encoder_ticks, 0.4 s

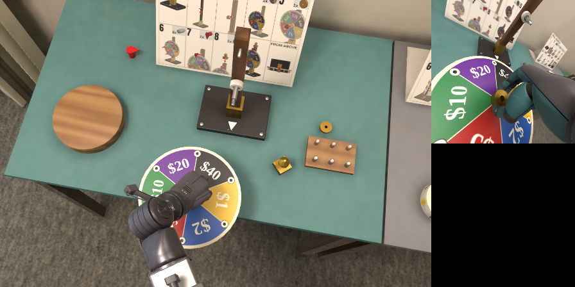R joints -24 86 33 145 72 -107, 610 148 118, 1 0 -100, 75 -67 0, 31, tips 14 19 122, 24 64 123, 5 66 122, -8 29 64, -17 31 57. Torso joints 703. Base. Camera 396 83 1131, 32 0 -95, 0 -100 0
1774,3028,33,3697,2870,829,31,14,19,122,24,64,123,5,66,122,-8,29,64,-17,31,57,703,0,0,2048

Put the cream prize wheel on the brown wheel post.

1774,3029,32,3698,2872,827,17,18,48,112,22,49,118,5,52,116,-9,29,63,-16,31,57,703,-5,-97,2090
